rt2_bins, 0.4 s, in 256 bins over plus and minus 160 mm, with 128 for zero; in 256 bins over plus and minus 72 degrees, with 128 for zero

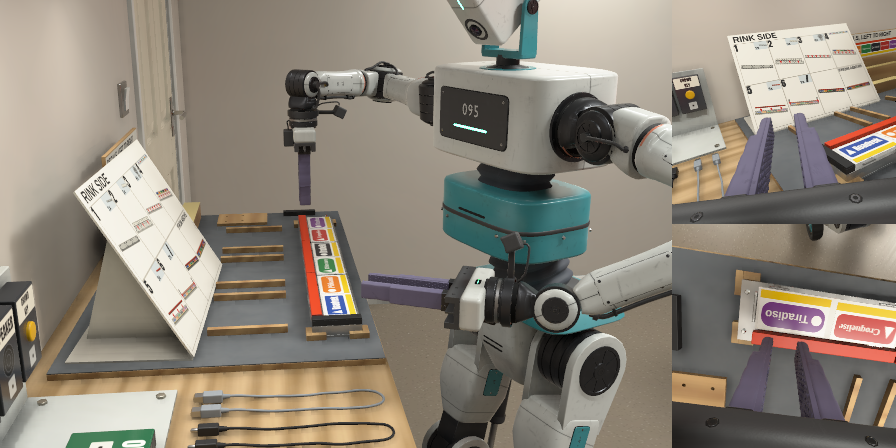R 290 -428 96, 1 1 -100, 36 93 1, 25. L 465 213 130, 70 -72 0, -72 -70 0, 24. Base. Camera 972 1128 531, -42 -86 -28, -90 44 -1

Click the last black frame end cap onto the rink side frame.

0 105 58 124 128 128 128 204 128 128 128 128 128 128 207 128 128 128
